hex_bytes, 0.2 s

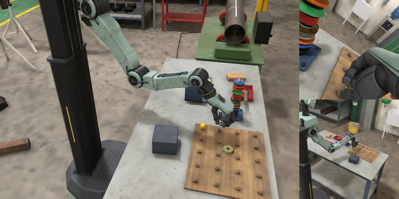R 325 837 1030, 0 100 0, 93 0 -36, 12, tips 20 39 149, 31 71 150, 8 71 150, -13 50 70. Base. Camera 894, -1 56 83, 100 2 0

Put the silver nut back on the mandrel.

8808226907F97FF687FFF80080080080080080080080080080080C7F5800800800
